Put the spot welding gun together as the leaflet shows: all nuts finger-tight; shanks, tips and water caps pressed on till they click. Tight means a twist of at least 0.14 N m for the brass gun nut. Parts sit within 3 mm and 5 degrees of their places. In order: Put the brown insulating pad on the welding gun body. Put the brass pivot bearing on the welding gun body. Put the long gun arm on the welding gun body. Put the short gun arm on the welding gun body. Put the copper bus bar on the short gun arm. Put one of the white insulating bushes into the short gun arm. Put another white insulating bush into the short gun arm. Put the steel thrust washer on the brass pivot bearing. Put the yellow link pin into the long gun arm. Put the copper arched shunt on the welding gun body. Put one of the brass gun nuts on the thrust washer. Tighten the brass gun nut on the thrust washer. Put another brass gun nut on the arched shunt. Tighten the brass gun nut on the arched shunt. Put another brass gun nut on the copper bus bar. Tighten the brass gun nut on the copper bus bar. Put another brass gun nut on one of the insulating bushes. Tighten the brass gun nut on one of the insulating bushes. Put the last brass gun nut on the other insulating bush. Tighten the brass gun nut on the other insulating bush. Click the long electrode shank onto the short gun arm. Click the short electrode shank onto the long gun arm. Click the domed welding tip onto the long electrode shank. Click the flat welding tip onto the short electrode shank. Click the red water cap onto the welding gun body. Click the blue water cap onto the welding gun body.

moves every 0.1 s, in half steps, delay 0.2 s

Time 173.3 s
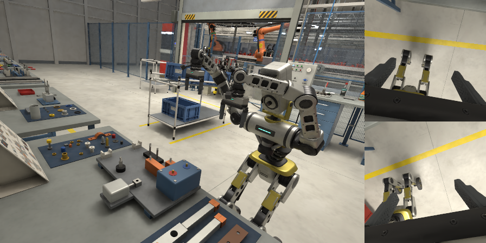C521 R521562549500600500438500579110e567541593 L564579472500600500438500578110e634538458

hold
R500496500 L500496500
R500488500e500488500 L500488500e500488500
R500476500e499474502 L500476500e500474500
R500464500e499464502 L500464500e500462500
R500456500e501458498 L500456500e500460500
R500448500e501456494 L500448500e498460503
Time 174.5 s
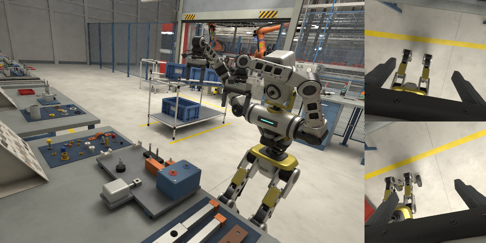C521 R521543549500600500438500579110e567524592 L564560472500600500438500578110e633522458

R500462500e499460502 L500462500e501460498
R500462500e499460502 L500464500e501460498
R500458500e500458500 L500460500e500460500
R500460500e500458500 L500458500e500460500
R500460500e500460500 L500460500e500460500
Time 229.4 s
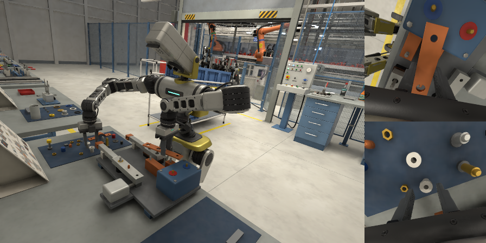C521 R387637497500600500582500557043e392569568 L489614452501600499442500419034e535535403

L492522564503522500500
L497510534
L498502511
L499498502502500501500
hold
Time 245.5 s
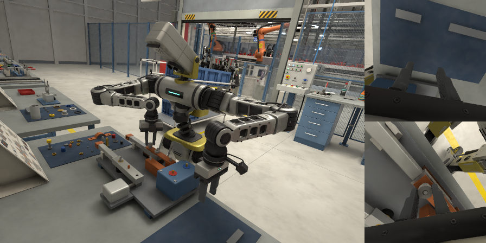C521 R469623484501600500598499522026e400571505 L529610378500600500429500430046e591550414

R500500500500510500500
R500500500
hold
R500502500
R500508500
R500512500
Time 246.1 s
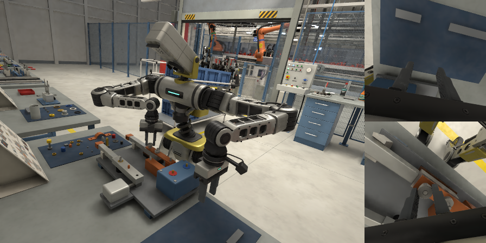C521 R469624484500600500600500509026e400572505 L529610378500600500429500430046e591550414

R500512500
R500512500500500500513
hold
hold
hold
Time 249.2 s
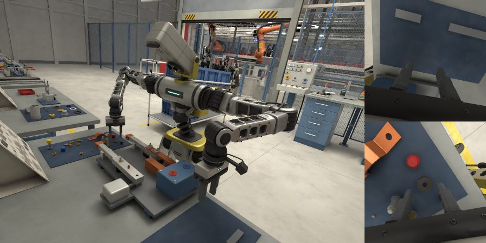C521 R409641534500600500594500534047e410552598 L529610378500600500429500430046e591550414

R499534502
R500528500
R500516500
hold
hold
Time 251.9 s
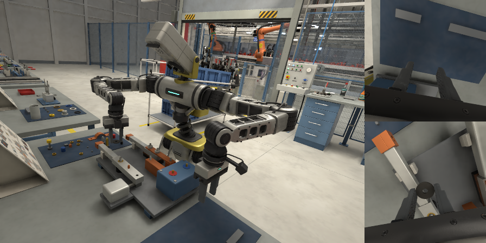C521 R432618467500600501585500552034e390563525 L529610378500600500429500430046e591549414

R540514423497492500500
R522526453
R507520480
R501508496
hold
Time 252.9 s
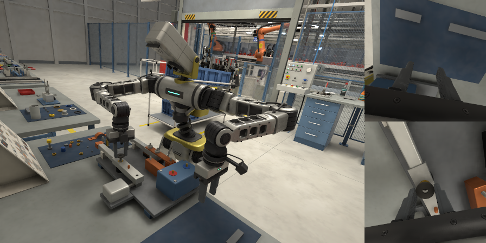C521 R441624449500600500582500557034e398566507 L529610378500600500429500430046e591549414

R500522500
R500522500
R500514500
hold
hold
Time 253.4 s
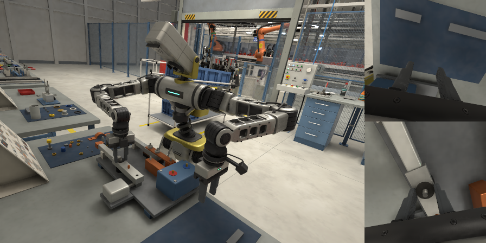C521 R441629449500600500582500557034e398569507 L529610378500600500429500430046e591549414

R500502500500500500514
hold
hold
hold
R497486500
R493462502
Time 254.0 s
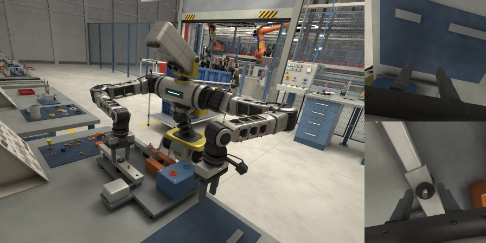C521 R441629449500600500582500557048e398569507 L529610378500600500429500430046e591549414

R472456511
R438470526
R408488537500500500490
R391504544
R385510548
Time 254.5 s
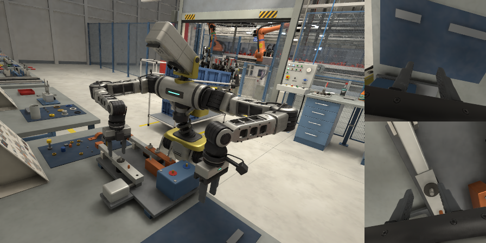C521 R431621453500600500582500557048e393564517 L529610378500600500429500430046e591549414

R382512549e479492580
R380512550e484488576
R380512550
R380512547
R381512546
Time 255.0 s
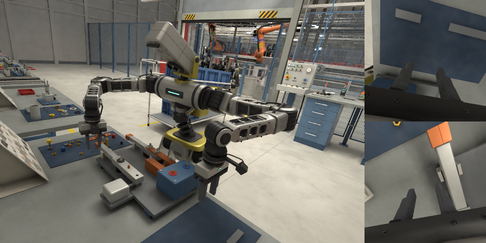C521 R399624466500600500582500557038e387563539 L529610378500600500429500430046e591550414

R382512549
R382512549
R382512549
R380512547
R382512549
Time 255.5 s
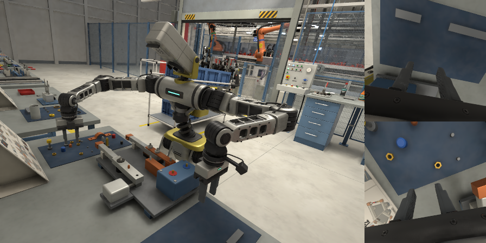C521 R365627480500600500582500557038e387563549 L529610378500600500429500430046e591550414

R384512546
R401510539
R427506527
R456504515
R482500503
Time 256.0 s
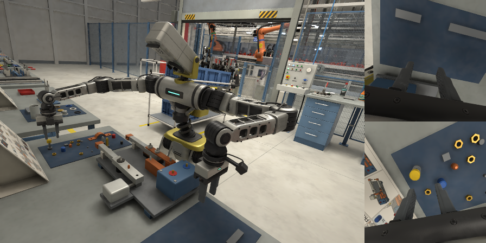C521 R335631493501600500582500557038e387565541 L529610378500600500429500430046e591550414

R496500499
hold
hold
hold
R504514498
R506530500
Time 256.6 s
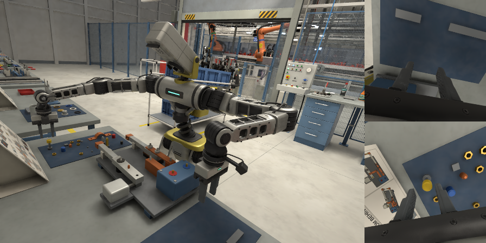C521 R331631494500600500582500557038e388565539 L529610378500600500429500430046e591550414

R506534500
R503530500
R500516500
R500506500
hold
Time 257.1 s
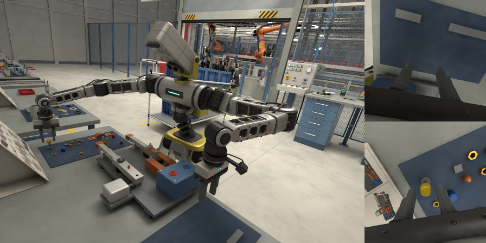C521 R332638494500600500582500557038e388568538 L529610378500600500429500430046e591550414

R500500500501500498462
hold
R500500500500500500500
hold
hold
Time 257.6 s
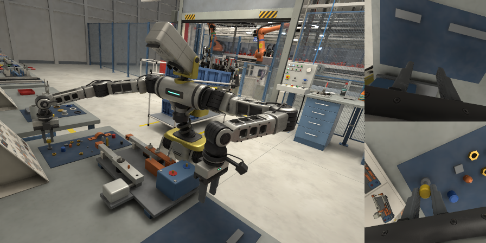C521 R332638494500600500582499557020e388568537 L529610378500600500429500430046e591550414

hold
R500482500
R504464495
R520460489 L500500500
R541462477
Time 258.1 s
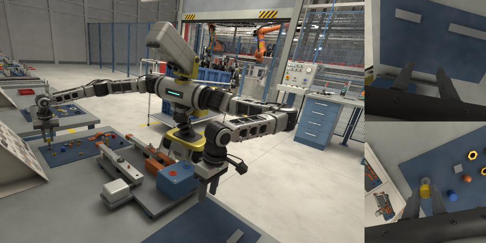C521 R333634494500600500582500557020e388567539 L529610378500600500429500430046e591550414

R571460463
R594456452e496476529
R604454447e497476513
R606454444
R608454445
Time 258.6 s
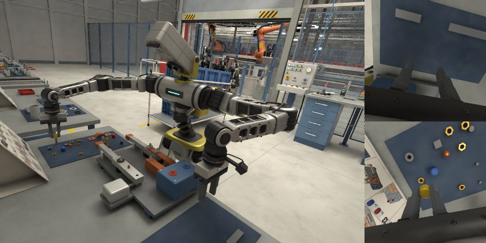C521 R353623483500600500582500557020e387561546 L529610378500600500429500430046e591549414

R608454445
R608456445
R608458442
R608464442
R611472442
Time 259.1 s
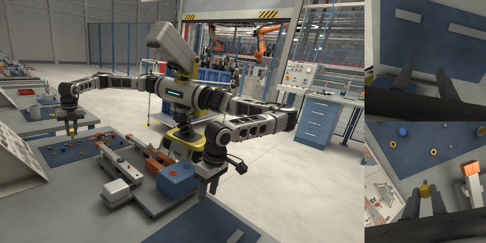C521 R383610467500600500582500557020e387557539 L529610378500600500429500430046e591550414

R613482442e512486428
R613492442
R613502442
R613512442
R612518443
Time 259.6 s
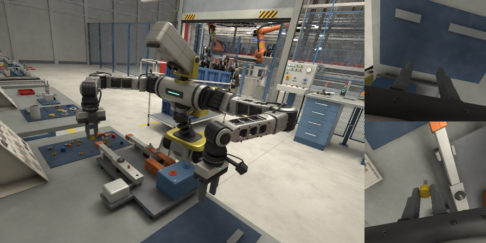C521 R414606451500600500582500557020e391555519 L529610378500600500429500430046e591550414

R611520442
R612520441
R613520442
R609520444
R601520447
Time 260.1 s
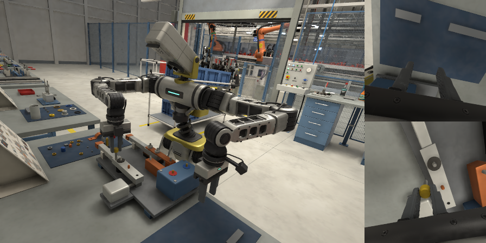C521 R449612433500600501582499557020e406558495 L529610378500600500429500430046e591550414

R581516458
R556510472
R529504485
hold
hold
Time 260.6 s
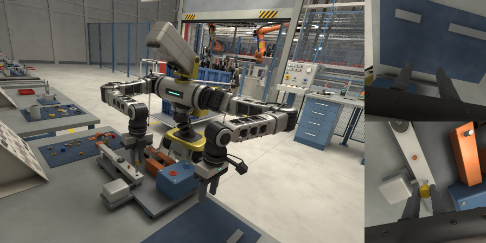C521 R465615425500600500582500557020e421560482 L529610378500600500429500430046e591550414

hold
R500506500
R500514500
R500518500
R500520500
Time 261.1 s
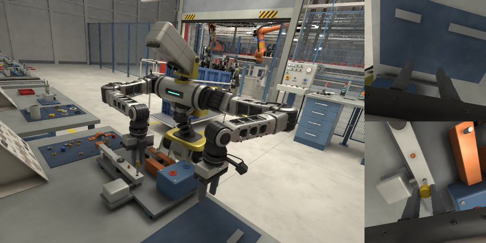C521 R465617425501600500582499557020e421561482 L529610378500600500429500430046e591550414

R500524500
R502528501500500500500
R502528501
R502528501
R502528501
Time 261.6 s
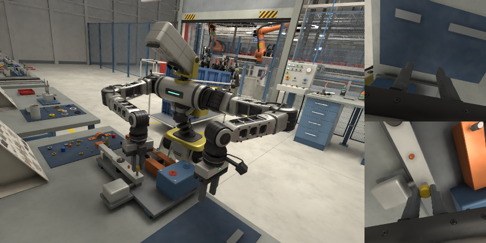C521 R465625424500600499582500557020e421564482 L529610378500600500429500430046e591550414

R502522501
R500512500
hold
hold
R500500500500500500514
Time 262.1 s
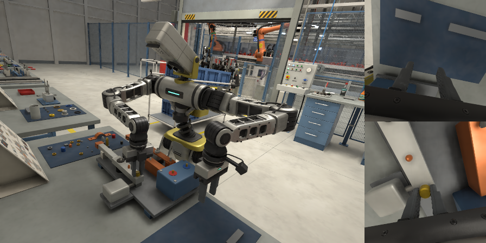C521 R465628425500600500582500557020e422567482 L529610378500600500429500430046e591550414

hold
hold
hold
R500496500
R500476500
R497454503
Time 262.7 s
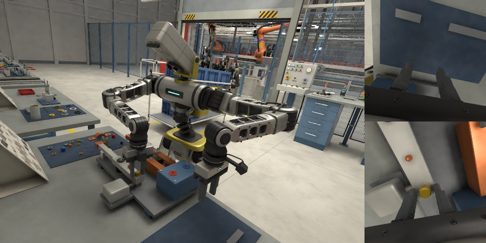C521 R465628425500600500582500557034e422567482 L529610378500600500429500430046e591550414

R486446520500506500500
R472452539500514500512
R451468566500522500500
R436486590501528498500
R430492600503532500500
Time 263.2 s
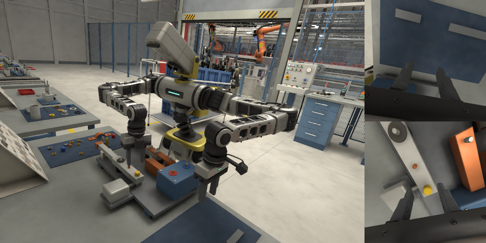C521 R459616433500600499587500549046e412561489 L529610378500600500429500430046e591550414

R428494602502532501500
R428494602500532500500
R428496602501534498500
R427498603503534500500
R428500605503534500500
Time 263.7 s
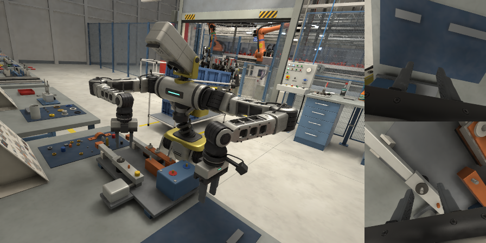C521 R439614461500600499598500520046e392560517 L529610378500600500429500430046e591550414

R430506603503532500500
R428512602503532500500
R428520602502534501500
R430526600500532500500
R431532599501532498500
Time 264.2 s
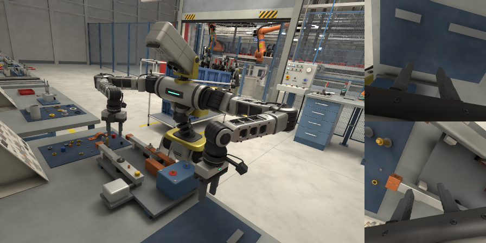C521 R419617490500600499599500488046e388560555 L529610378500600500429500430046e591550414

R429536598502532501500
R432538597502530501500
R432538597502530501500
R432540597500532500500
R432540594500532500500
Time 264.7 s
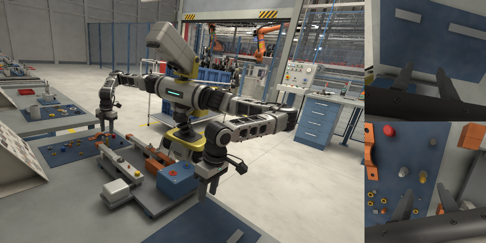C521 R400626518500600500591500459046e401557588 L529610378500600500429500430046e591550414

R433538593500530500500e546486550
R437534588502528501500e540492540 Le502496501
R451526569502522501500
R467520548500516500500
R483512525
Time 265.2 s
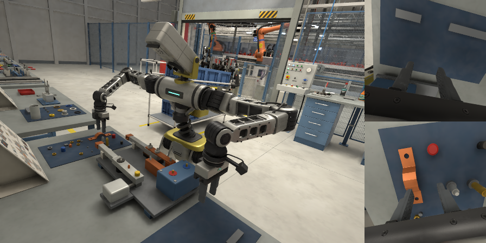C521 R383636542500600500577500436046e413553601 L529610378500600500429500430046e591549414

hold
hold
hold
hold
hold
R500500497
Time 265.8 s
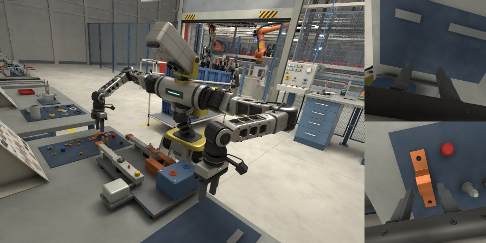C521 R381638545500600500574500433046e414552602 L529610378500600500429500430046e591549414

hold
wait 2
R497516500
R497532500
R499536502
R499530502
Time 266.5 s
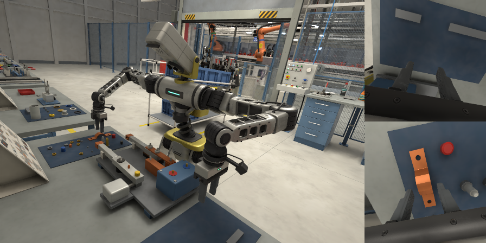C521 R381640545500600500574500433046e412553600 L529610378500600500429500430046e591549414

R500518500
hold
hold
R500500500500500500460
R500500500500500500460
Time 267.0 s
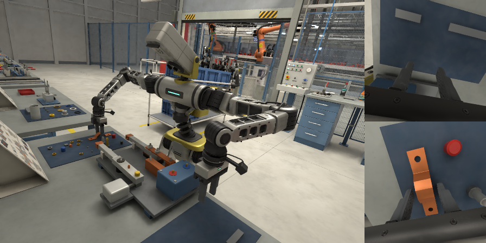C521 R381646545500600500574500433046e410553599 L529610378500600500429500430046e591549414

R500500500500500500462
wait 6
R500500503
hold
R500500500
hold
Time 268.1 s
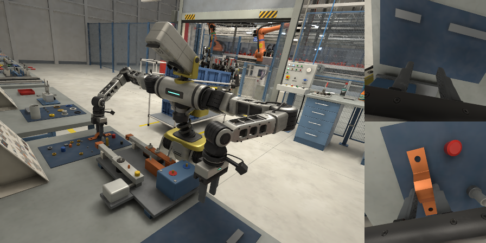C521 R381646545500600500574500433030e410553599 L529610378500600500429500430046e591549414

R500496500
R501476498
R504452493
R517438480
R533432462
R547430443
R560432427500502500500
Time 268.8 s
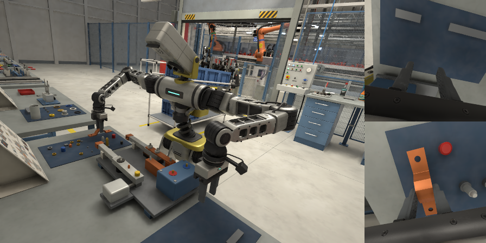C521 R384635542500600500574500433030e413552602 L529610378500600500429500430046e591549414

R566438420
R572446417
R574456414501502498500
R575468409
R577482408e434516390
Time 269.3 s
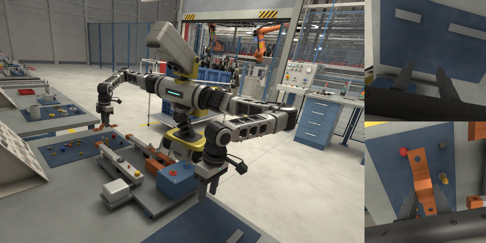C521 R403617518500600500573500432030e402555590 L529610378500600500429500430046e591549414

R580492407498502499500e442510374
R578498406e453512365
R578500406500502500500e469514349
R581498406500502500500e485512345
R581498406e503512352
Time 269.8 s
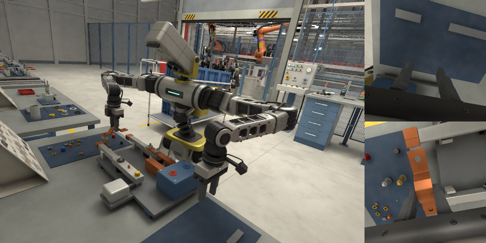C521 R425615492500600501572500431030e387560554 L529610378500600500429500430046e591549414

R581498406498502499500e518510360
R579500405e532502364
R579500405e546506373
R579498405497502500500e556504382
R578500409
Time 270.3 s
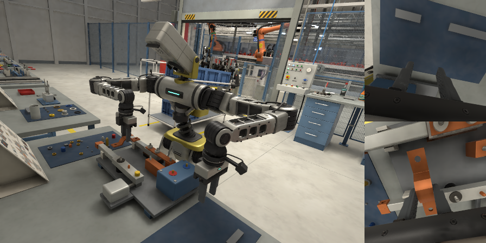C521 R445615468500600501571501430030e394562514 L529610378500600500429500430046e591549414

R570502415498502499500
R551512438
R527524465
R510518485
hold
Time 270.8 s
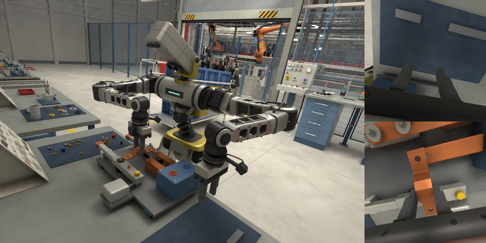C521 R463617448500600501570500429030e408564493 L529610378500600500429500430046e591549414

R498500499
hold
hold
hold
R500506500
R498514499
